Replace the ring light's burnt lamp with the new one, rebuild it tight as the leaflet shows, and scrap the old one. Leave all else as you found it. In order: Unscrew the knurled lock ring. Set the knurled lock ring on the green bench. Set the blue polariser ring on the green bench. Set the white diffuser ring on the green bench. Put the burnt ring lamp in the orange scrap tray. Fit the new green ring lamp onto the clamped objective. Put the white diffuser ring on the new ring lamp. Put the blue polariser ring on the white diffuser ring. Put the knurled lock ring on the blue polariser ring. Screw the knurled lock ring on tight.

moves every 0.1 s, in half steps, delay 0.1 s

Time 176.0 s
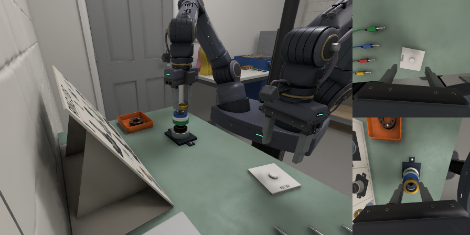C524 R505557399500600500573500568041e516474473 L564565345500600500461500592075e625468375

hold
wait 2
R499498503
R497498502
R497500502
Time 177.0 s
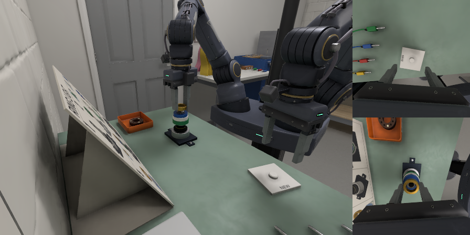C524 R504558400500600500573500568041e515474473 L564565345500600500461500592075e625468375

hold
R501500502
R501502502
hold
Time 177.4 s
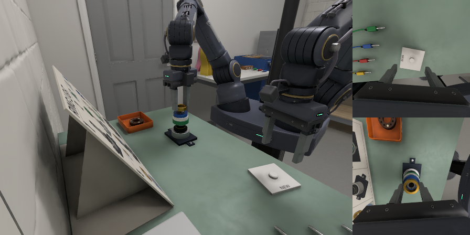C524 R504559400500600500573500568041e515475473 L564565345500600500461500592075e625468375

R501502502
hold
hold
R503500501
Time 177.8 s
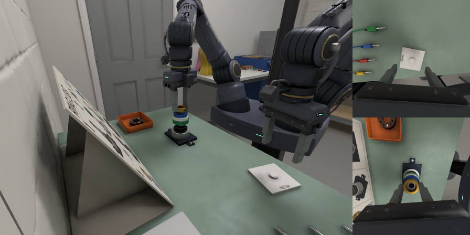C524 R504559400500600500573500568041e515475473 L564565345500600500461500592075e625468375

R503502501
hold
R501502502
hold
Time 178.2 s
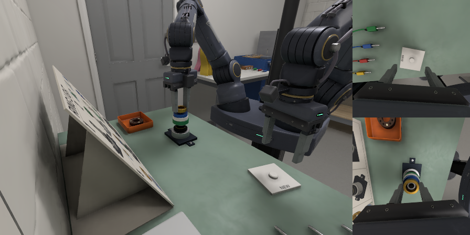C524 R504560400500600500573500568041e515475473 L564565345500600500461500592075e625468375

R501502502
R501502502
hold
R501500502
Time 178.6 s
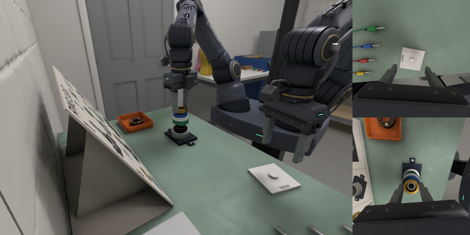C524 R505561400500600500573500569041e514475473 L564565345500600500461500592075e625468375

R500502500
hold
R501498502
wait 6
R501500502501514502500
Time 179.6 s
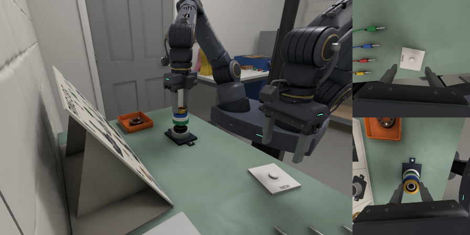C524 R505561400500600500573500569041e514475473 L564565345500600500461500592075e625468375

R500502500501532502500
R501504502500554500500
R501504502500570500500
R501502502500576500500
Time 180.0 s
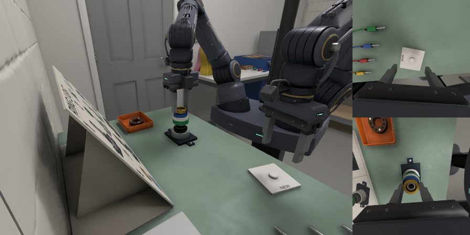C524 R505561400500600500585500552041e516475472 L564565345500600500461500592075e625468375

R501502502500578500500
R501502502500580500500
R501504502500580500500
R501502502500580500500
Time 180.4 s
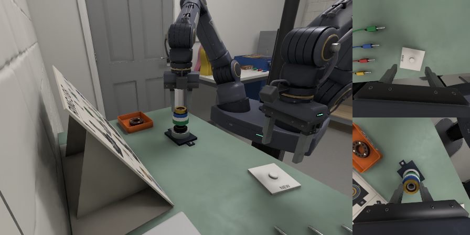C524 R504561400500600501600500493041e519473471 L564565345500600500461500592075e625468375

R501502502500580500500
R501502502500578500500
R501504502500580500500
R501504502500580500500
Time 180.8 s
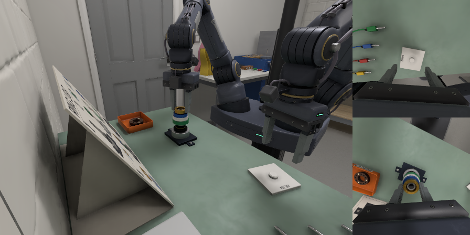C524 R504561400500600500581500442041e522471469 L564565345500600500461500592075e625468375

R501502502500580500500
R501502502500580500500
R501502502500582500500
R501502502500580500500
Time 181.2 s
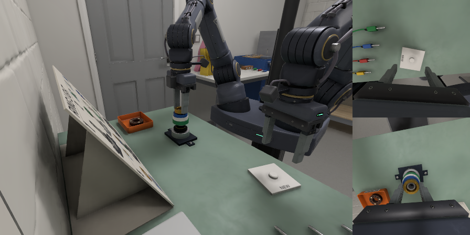C524 R504561400500600500538500407041e525470468 L564565345500600500461500592075e625468375

R501502502500580500500
R501502502500580500500
R501502502500580500500
R501504502500580500500
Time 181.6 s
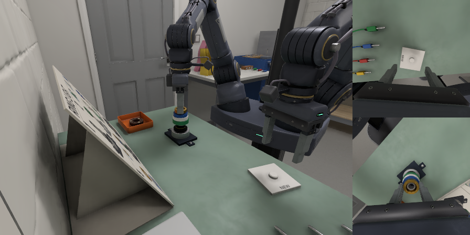C524 R504561400501600500489500401041e527469467 L564565345500600500461500592075e625468375

R501502502500580500500
R503502501500582500500
R502502499500580500500
R502504499500580500500
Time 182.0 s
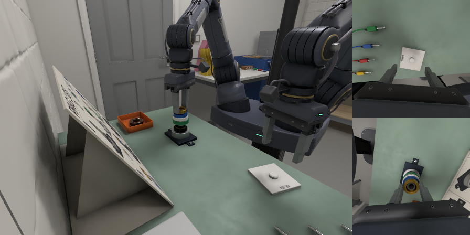C524 R504561400501600500433500426041e531468465 L564565345500600500461500592075e625468375

R500502500500578500500
R500502500500564500500
R500502500500548500500
R500502500500528500500
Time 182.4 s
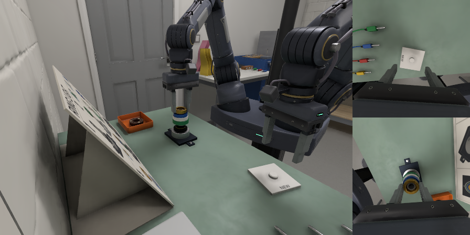C524 R504561400500600500407500463041e533467464 L564565345500600500461500592075e625468375

hold
hold
R500502500500500500490
hold
hold
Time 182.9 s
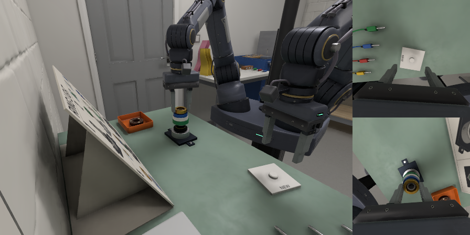C524 R504561400500600500403500475041e534467463 L564565345500600500461500592075e625468375

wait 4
R501502502500500500505
hold
hold
hold
R500502500
hold
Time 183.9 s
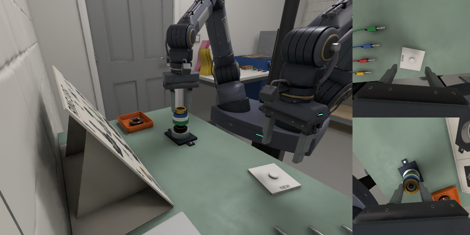C524 R504561400500600500403500475041e534467463 L564565345500600500461500592075e625468375

R500502500499500498500
hold
hold
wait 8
R500502500500506500500
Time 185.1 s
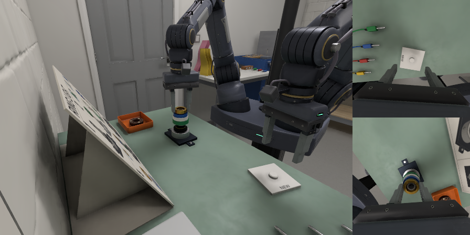C524 R504561400501600500403501476041e534467463 L564565345500600500461500592075e625468375

R500502500500518500500
R500502500499528498500
R500502500499532498500
R500502500500534500500
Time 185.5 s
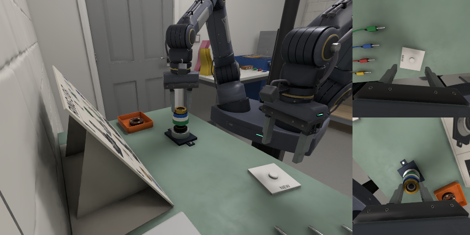C524 R504561400501600500401501489041e535467463 L564565345500600500461500592075e625468375

R500502500500534500500
R500502500500534500500
R500502500500532500500
R500502500500532500500
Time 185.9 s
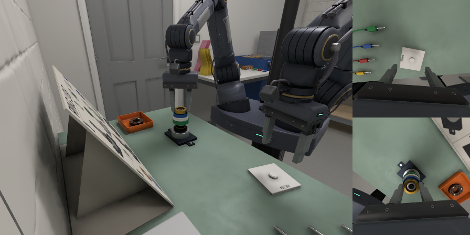C524 R504561400501600500401501513041e536467462 L564565345500600500461500592075e625468375

R500502500500534500500
R500502500498534501500
R500502500498532501500
R500502500500530500500
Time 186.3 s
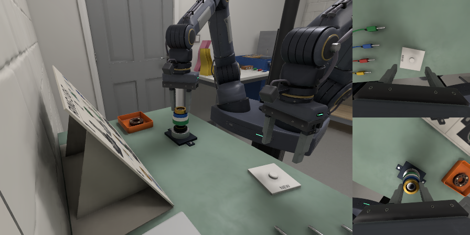C524 R504561400501600499406501535041e538466461 L564565345500600500461500592075e625468375

R500502500500526500500
R500502500500522500500
R500502500498522501500
R500502500498522501500
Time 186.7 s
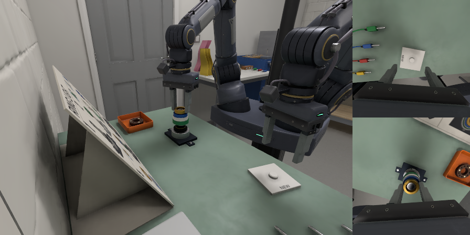C524 R504561400501600499415501553041e546466455 L564565345500600500461500592075e625468375

R500502500500522500500
R500502500500524500500
R500502500500526500500
R500502500499524503500
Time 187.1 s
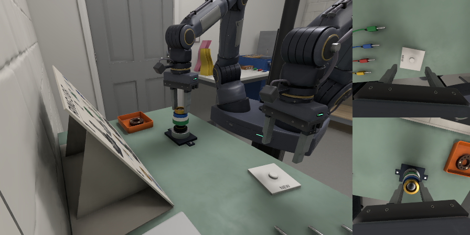C524 R505561400501600499424502565041e553467450 L564565345500600500461500592075e625468375

R500500500499516503500
hold
hold
R501498502500500500521
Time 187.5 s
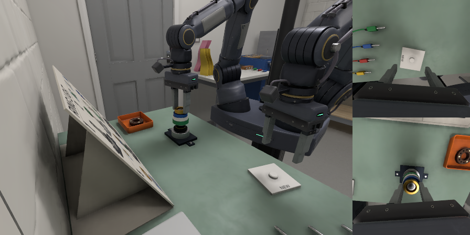C524 R504561400501600499430501572041e560469445 L564565345500600500461500592075e625468375

hold
hold
hold
hold
hold
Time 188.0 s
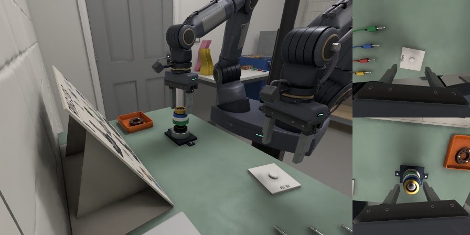C524 R505561400501600499430501572062e560469445 L564565345500600500461500592075e625468375

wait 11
R499500503500486500500
R499500503500462500500
R499498503500442500500
R501498502498434501500
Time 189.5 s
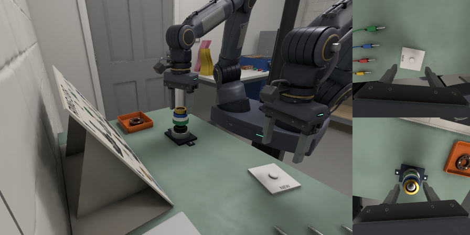C524 R504561400501600499419501559062e559469445 L564565345500600500461500592075e625468375

R502498503498434501500
R502500503500434500500
R501500502500436500500
R501498502500436500500
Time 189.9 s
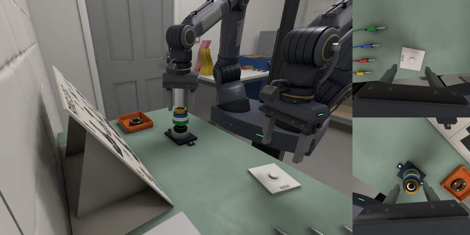C524 R504561400501600500401501516062e554467450 L564565345500600500461500592075e625468375

R501498502500434500500
R501498502500436500500
R499498503500436500500
R499498503500434500500
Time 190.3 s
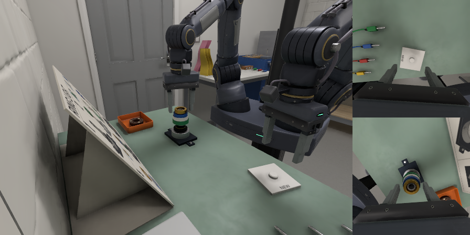C524 R505561400501600500405501470062e550466452 L564565345500600500461500592075e625468375

R502500503499434498500
R501500502497436499500
R501498502498436501500
R501498502500434500500
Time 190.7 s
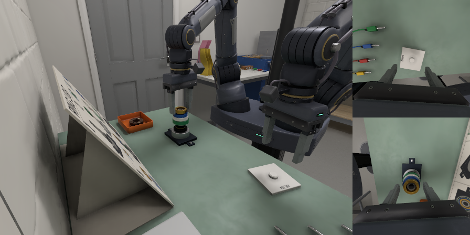C524 R504561400501600500432501427062e545466456 L564565345500600500461500592075e625468375

R502498503500434500500
R501500504500436500500
R501500502500434500500
R501498502500436500500
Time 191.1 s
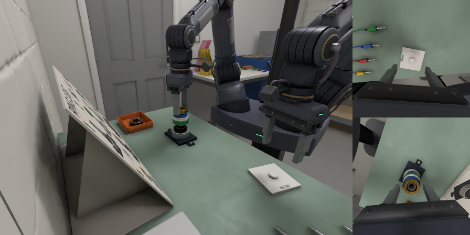C524 R504561400501600501473501404062e541466459 L564565345500600500461500592075e625468375

R501498502500434500500
R501498502500434500500
R500500500500434500500
R500498500498436501500
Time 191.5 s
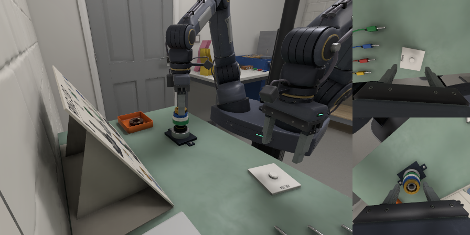C524 R504561400501600501519501402062e538466460 L564565345500600500461500592075e625468375

R501498502498436501500
R502498503500436500500
R501500502500436500500
R501500502500450500500
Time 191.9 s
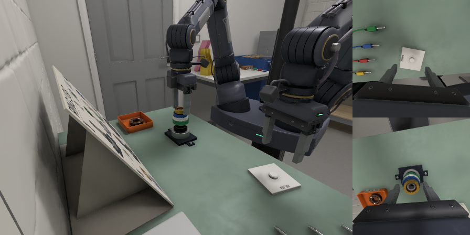C524 R505561400500600501556501417062e536467462 L564565345500600500461500592075e625468375

R501498502500472500500
hold
R501498502
hold
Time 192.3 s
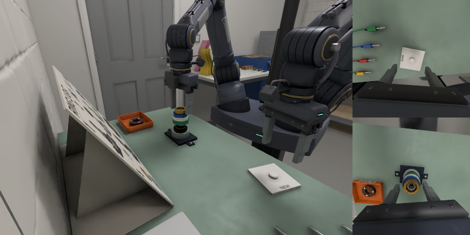C524 R504561400500600501570500429062e534467463 L564565345500600500461500592075e625468375

hold
hold
hold
R501500502500500500495
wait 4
R501498502498500501495
hold
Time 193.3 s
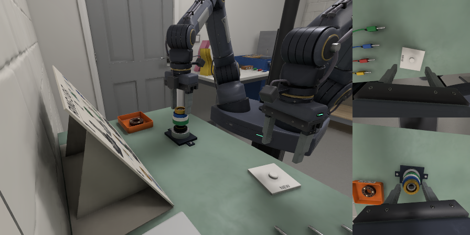C524 R504561400500600501570501429057e534467463 L564565345500600500461500592075e625468375

R501498502500500500495
hold
R501500502500500500495
hold
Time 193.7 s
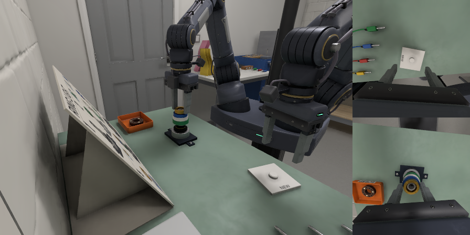C524 R504561400500600501570500429042e534467463 L564565345500600500461500592075e625468375

R502498503500500500495
hold
R501498502500500500495
hold
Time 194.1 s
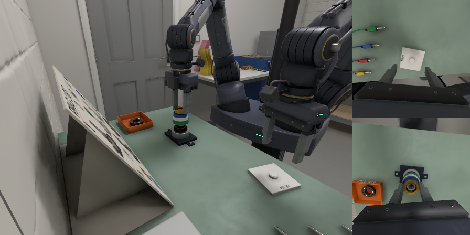C524 R504561400500600500570500429041e534467463 L564565345500600500461500592075e625468375

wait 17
R501498502500518500500
R501498502500546500500
R501498502500568500500
R501498502500578500500
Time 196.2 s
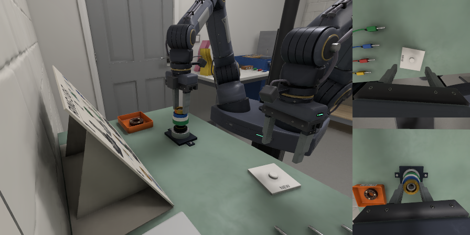C524 R504561400500600501559500419041e535467462 L564565345500600500461500592075e625468375

R501498502500580500500
R501498502500578500500
R501498502500576500500
R501498502500576500500
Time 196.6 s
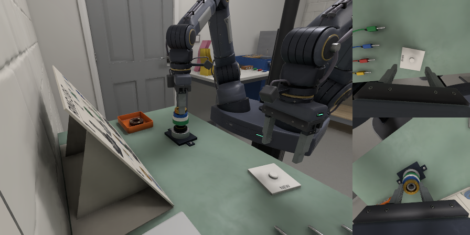C524 R504561400500600500508500400041e539466460 L564565345500600500461500592075e625468375

R501498502500578500500
R501498502500580500500
R501498502500580500500
R501498502500578500500
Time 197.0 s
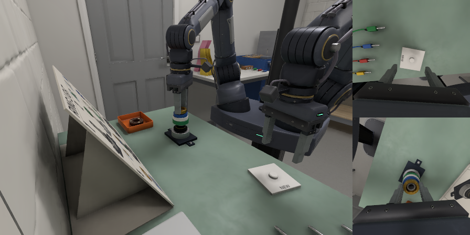C524 R504561400501600500455500411041e542466458 L564565345500600500461500592075e625468375

R501498502502578499500
R501498502502578499500
R501498502500578500500
R501498502500578500500
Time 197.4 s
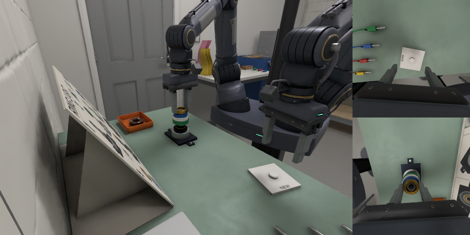C524 R504561400501600500415501448041e546466455 L564565345500600500461500592075e625468375

R501498502500576500500
R501498502500578500500
R501498502500576500500
R501498502500578500500
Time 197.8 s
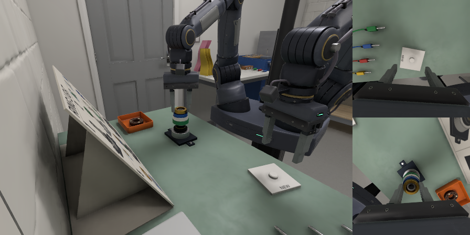C524 R504561400501600499400501500041e551466452 L564565345500600500461500592075e625468375

R501498502500578500500
R501498502500570500500
R501498502499556498500
R501498502499546498500
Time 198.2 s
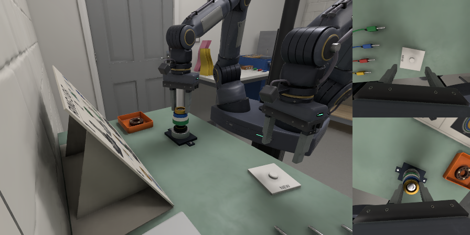C524 R504561400500600499414501551041e556468448 L564565345500600500461500592075e625468375

R502500503502544499500
R502500503502542499500
R502498503500538500500
R501498502500526500500
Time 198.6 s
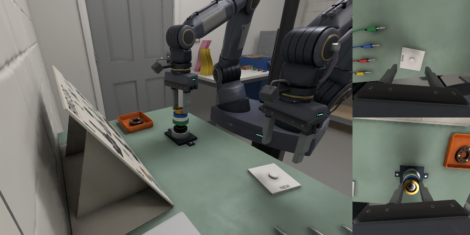C524 R504561400501600499435501576041e563471442 L564565345500600500461500592075e625468375

hold
hold
hold
R501498502500500500521
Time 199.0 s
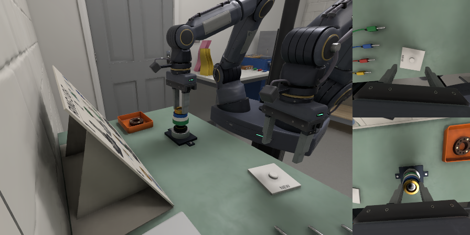C524 R504561400501600499444502583041e569475435 L564565345500600500461500592075e625468375

hold
hold
hold
hold
hold
